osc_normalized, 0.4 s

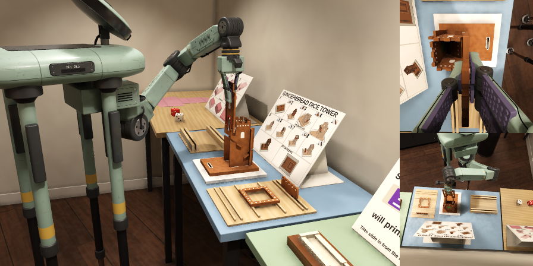R 517 -248 1151, -2 -8 -100, -92 38 -1, 6. Base. Camera -288 -1116 1418, 57 75 -32, 80 -61 1

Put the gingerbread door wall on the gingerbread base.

[0.010, -0.008, -0.102, 0.000, 0.000, 0.000, 1.00, 0.000, 0.000, 0.000]
